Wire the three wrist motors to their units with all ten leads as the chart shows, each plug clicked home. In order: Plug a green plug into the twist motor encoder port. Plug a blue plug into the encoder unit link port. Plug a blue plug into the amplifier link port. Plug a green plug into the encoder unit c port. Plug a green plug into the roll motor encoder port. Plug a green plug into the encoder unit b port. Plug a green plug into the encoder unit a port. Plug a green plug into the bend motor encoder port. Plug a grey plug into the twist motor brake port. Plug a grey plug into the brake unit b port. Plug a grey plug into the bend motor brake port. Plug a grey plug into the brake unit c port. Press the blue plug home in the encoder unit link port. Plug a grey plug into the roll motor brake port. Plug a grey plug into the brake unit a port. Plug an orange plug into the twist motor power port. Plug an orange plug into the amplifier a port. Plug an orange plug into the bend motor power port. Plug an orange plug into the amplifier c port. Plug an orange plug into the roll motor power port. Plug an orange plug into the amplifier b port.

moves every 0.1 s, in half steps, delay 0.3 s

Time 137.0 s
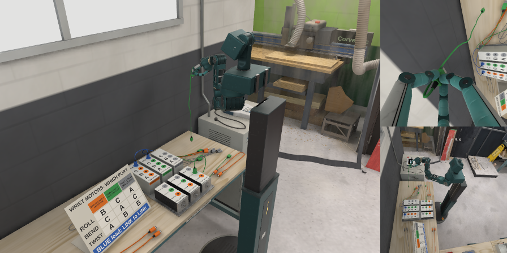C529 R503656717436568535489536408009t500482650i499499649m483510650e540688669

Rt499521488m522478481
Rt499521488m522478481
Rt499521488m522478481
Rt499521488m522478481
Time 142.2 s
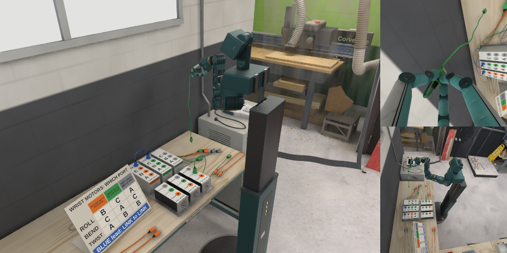C529 R503656718436568535489536408009t500481650i499499649m483510650e539688669

Rt499521488m522478481
Rt499521488m522478481
Rt499521488m522478481
Rt499521488m522478481
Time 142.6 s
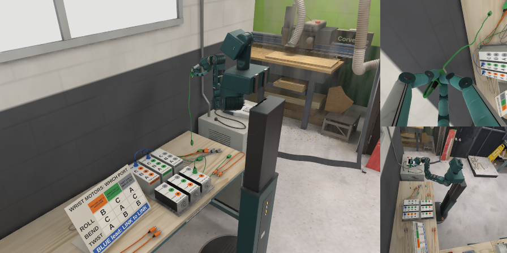C529 R503656718436568535489536408009t500481650i499499649m483510650e539688669

Rt499521488m522478481 B501500500
Rt499521488m522478481 B502500500
Rt499521488m522478481 B504500500
Rt499521488m522478481 B506500500
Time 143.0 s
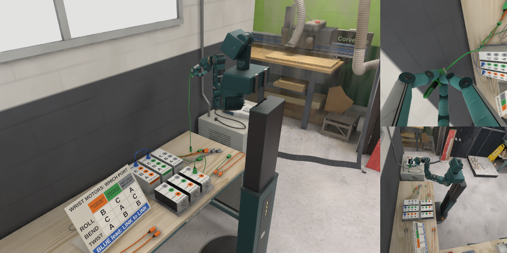C529 R503656718436568535489536408009t500481650i499499649m483510650e539688669

Rt499521488m522478481 B508500500
Rt499521488m522478481 B509500500
Rt499521488m522478481 B510500500
Rt499521488m522478481 B512500500
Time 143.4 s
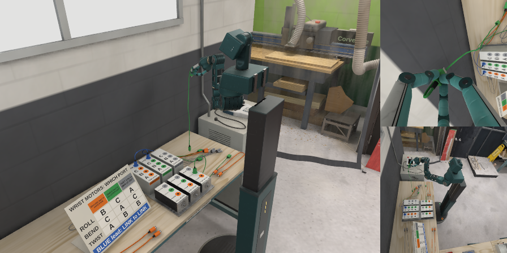C529 R501656719436568535489536408009t500481650i499499649m483510650e538688670

Rt499521488m522478481 B513500500
Rt499521488m522478481 B514500500
Rt499521488m522478481 B515500500
Rt499521488m522478481 B516500500
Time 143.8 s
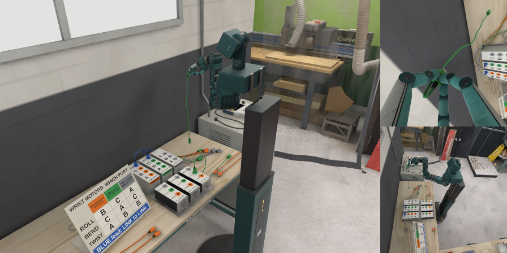C529 R498656722436568535489536408009t500481650i499499649m483510650e534688673

Rt499521488m522478481 B516500500
Rt499521488m522478481 B517500499
Rt499521488m522478481 B517500499
Rt499521488m522478481 B517500500
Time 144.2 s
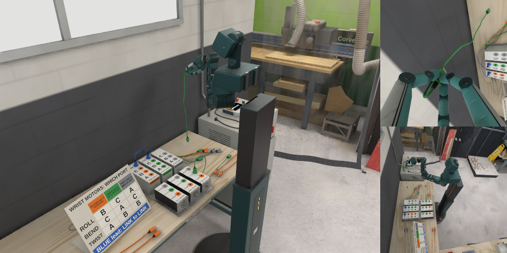C529 R493656726436568535489536408009t500481650i499499649m483510650e529688677

Rt499521488m522478481 B517500500
Rt499521488m522478481 B517500500
Rt499521488m522478481 B516500500
Rt499521488m522478481 B515500500
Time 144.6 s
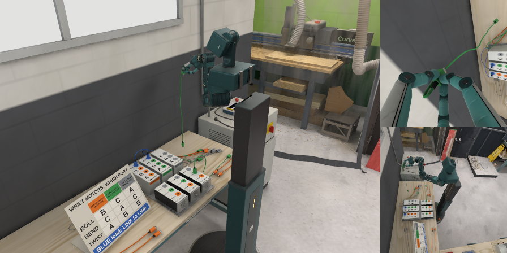C529 R487656730436568535488536408009t500481650i499499649m483510650e524688681

Rt499521488m522478481 B514500500
Rt499521488m522478481 B513500500
Rt499521488m522478481 B512500500
Rt499521488m522478481 B511500500
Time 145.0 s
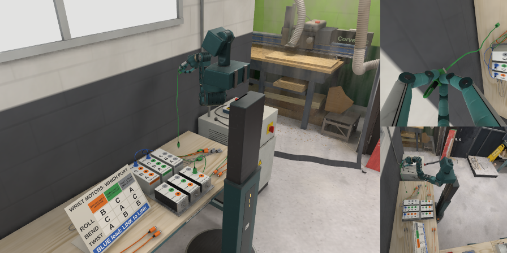C529 R482656735436568535488536408009t500481650i499499649m483510650e519688686

Rt499521488m522478481 B510500500
Rt499521488m522478481 B508500500
Rt499521488m522478481 B507500500
Rt499521488m522478481 B505500500
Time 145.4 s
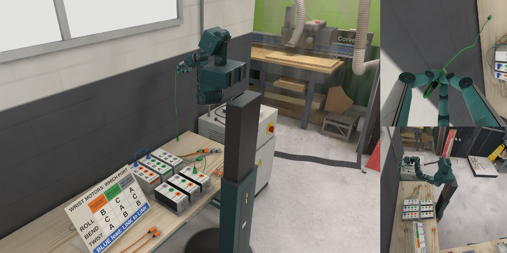C529 R478656738436568535488536408009t500481650i499499649m483510650e515688689

Rt499521488m522478481
Rt499521488m522478481 B501500500
Rt499521488m522477481
Rt499521488m522477481
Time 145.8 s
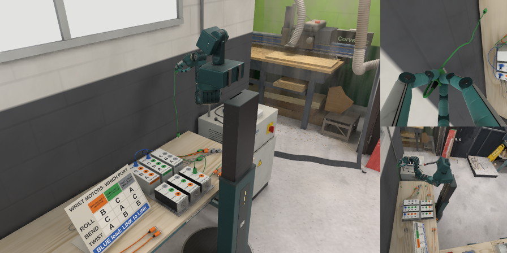C529 R476656739436568535488536408009t500481650i499499649m483510650e512688691

Rt499521488m522477481
Rt499521488m522477481
Rt499521488m521477481
Rt499521488m521477481
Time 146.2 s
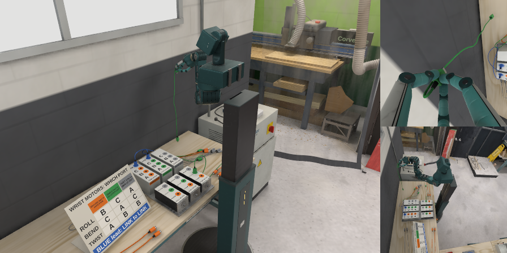C529 R476656739436568535488536408009t500481650i499499649m483510650e512688691

Rt499521488m521477481
Rt499521488m521477482
Rt499521488m521477482
Rt499521488m521477482
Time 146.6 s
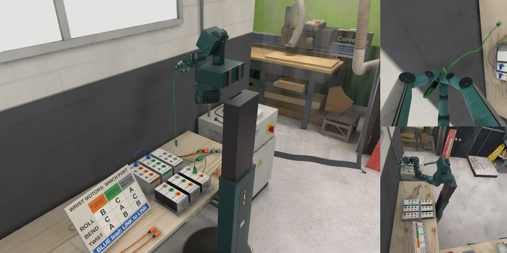C529 R476656739436568535488536408009t500481650i499499649m483510650e512688691

Rt499521488m521477482
Rt499521488m521477482
Rt499521488m521477482
Rt499521488m521477482
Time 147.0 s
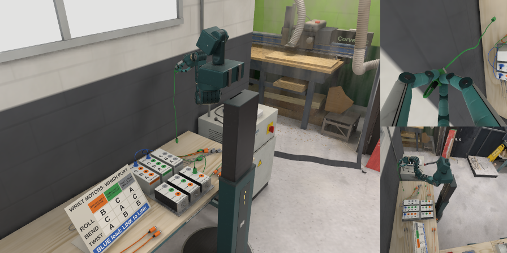C529 R476656739436568535488536408009t500481650i499499649m483510650e512688691

Rt499521488m521477482
Rt499521488m521477482
Rt499521488m521477482
Rt499521488m521477482
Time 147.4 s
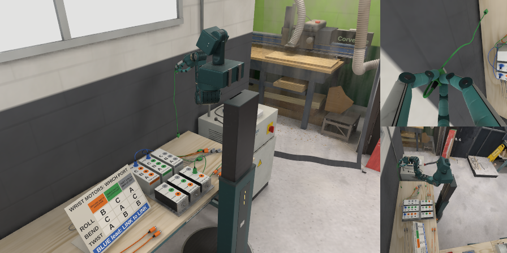C529 R476656739436568535488536408009t500481650i499499649m483510650e512688691

Rt499521488m521477482
Rt499521488m521477482
Rt499521488m521477482
Rt499521488m521477482
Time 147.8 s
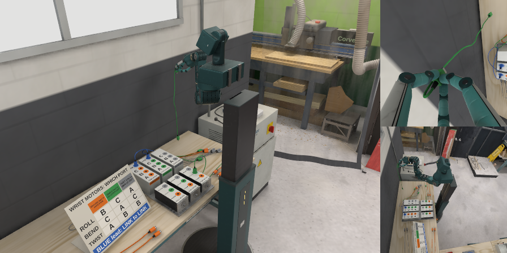C529 R476656739436568535488536408009t500481650i499499649m483510650e512688691

Rt499521488m521477482
Rt499521488m521477482
Rt499521488m521477482
Rt499521488m521477482
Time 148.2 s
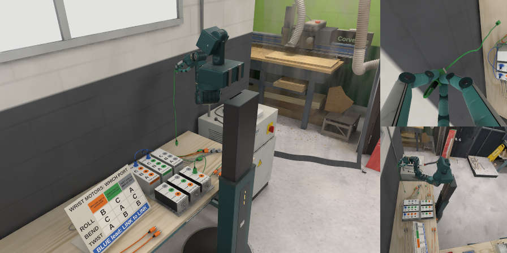C529 R476656739436568535488536408009t500481650i499499649m483510650e512688691

Rt499521488m521477482
Rt499521488m521477482
Rt499521488m521477482
Rt499521488m521477482
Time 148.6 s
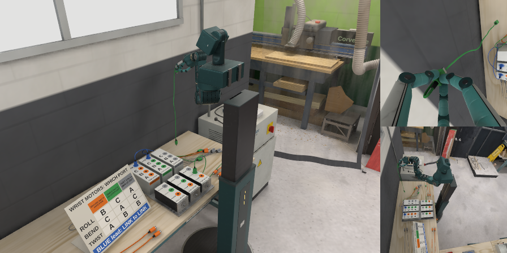C529 R476656739436568535488536408009t500481650i499499649m483510650e512688691

Rt499521488m521477482
Rt499521488m521477482
Rt499521488m521477482
Rt499521488m521477482
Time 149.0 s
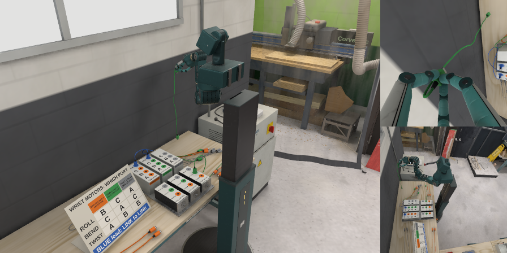C529 R476656739436568535488536408009t500481650i499499649m483510650e512688691

Rt499521488m521477482
R502504499t499521488m521477482
R509514501t499521488m521477482
R513522501t499521488m521477482
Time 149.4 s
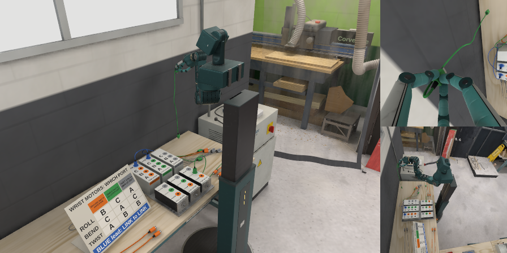C529 R476656739436568535488536408009t500481650i499499649m483510650e512688691

R515526500t499521488m521477482
R514524498t499521488m521477482
R514524498t499521488m521477482
R513524499t499521488m521477482
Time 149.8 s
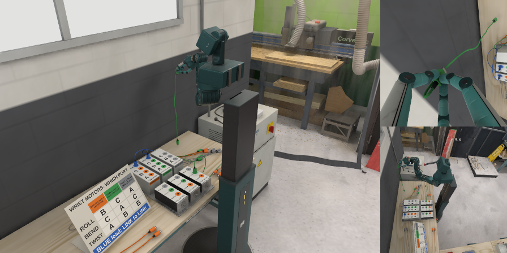C529 R478660739436568535488536408009t500481650i499499649m483510650e513691690

R513526499t499521488m521477482
R516526496t499521488m521477482
R520530490499502498500t499521488m521477482
R522534484t499521488m521477482
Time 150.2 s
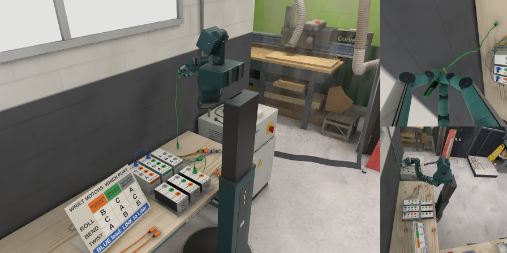C529 R480665739436568535488536408009t500481650i499499649m483510650e516696687

R523538482498500496500t499521488m521477482
R523538482t499521488m521477482
R521536483498500496500t499521488m521477482
R521536483497500497500t499521488m521477482
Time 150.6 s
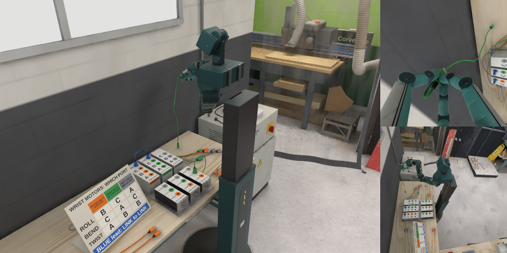C529 R485672737437569535488536408009t500481650i499499649m483510650e519701684

R523538482t499521488m521477482
R523538482498500496500t499521488m521477482
R523536482498500496500t499521488m521477482
R520536481t499521488m521477482
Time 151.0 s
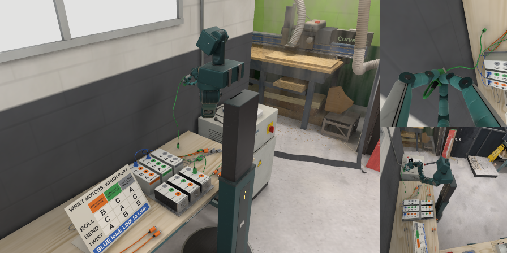C529 R489680733438571534489535407009t500481650i499499649m483510650e522707679

R520536481498500496500t499521488m521477482
R514542481t499521488m521477482
R505554481t499521488m521477482
R498564479t499521488m521477482
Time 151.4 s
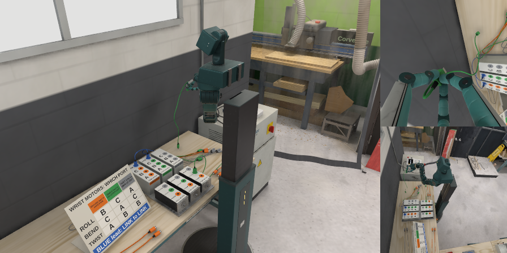C529 R494688729440572533490534407009t500481650i499499649m483510650e525714673

R495566478t499521488m521477482
R495566478t499521488m521477482
R498564479t499521488m521477482
R499564481t499521488m521477482
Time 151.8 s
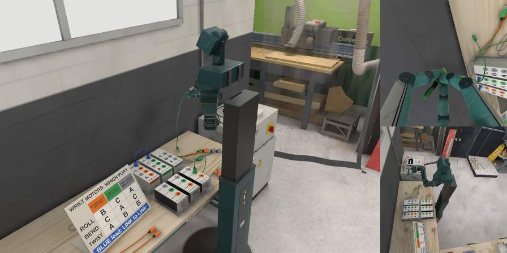C529 R495699725441573533490534407009t500481650i499499649m483510650e525722663

R500566480t499521488m521477482
R500552485t499521488m521477482
R499526492t499521488m521477482
R499506498t499521488m521477482
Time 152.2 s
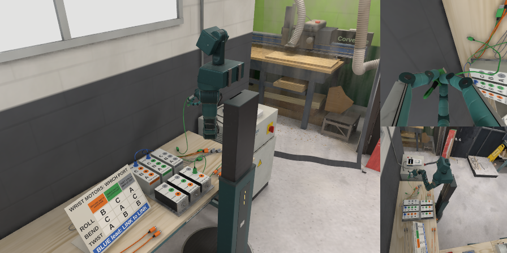C529 R495713721441573533490534407009t500481650i499499649m483510650e524730648

Rt499521488m521477482
Rt499521488m521477482
Rt499521488m521477482
Rt499521488m521477482
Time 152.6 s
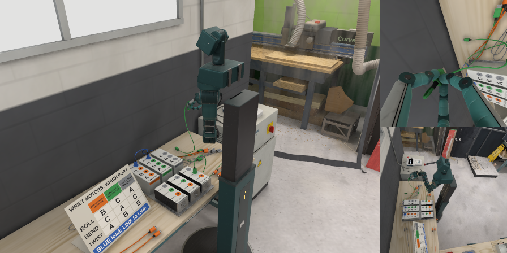C529 R495718719441573533490534407009t500481650i499499649m483510650e523732641

Rt499521488m521477482
R497502497498500501500t499521488m521477482
R486508493497502499500t499521488m521477482
R476516484495504498500t499521488m521477482
R463524474492504497500t499521488m521477482
R456530466492504497500t499521488m521477482
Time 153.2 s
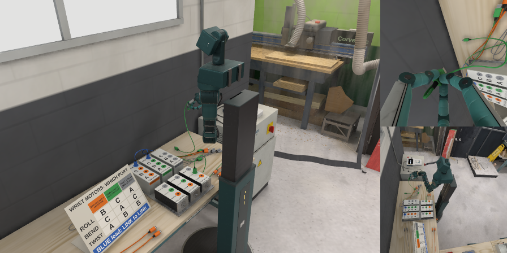C529 R495718719441573533490534406009t500481650i499499649m483510650e523732641

R454532463491506495500t499521488m521477482
R454532463491506495500t499521488m521477482
R454534463490504496500t499521488m521477482
R454534463490504498500t499521488m521477482
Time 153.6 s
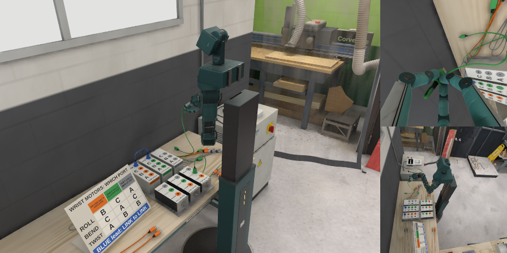C529 R488723714443576531488530405009t500481650i499499649m483510650e520734636

R454534463492504497500t499521488m521477482
R455532460491504495500t499521488m521477482
R455532460491504495500t499521488m521477482
R457532459494502496500t499521488m521477482
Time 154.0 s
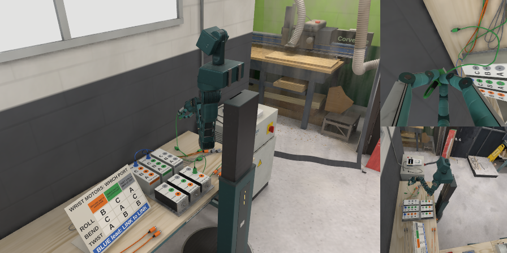C529 R478731706447580528485524404009t500481650i499499649m483510650e517736628

R458532461494502496500t499521488m521477482
R460532460494502496500t499521488m521477482
R462534460494502496500t499521488m521477482
R462534460494502496500t499521488m521477482
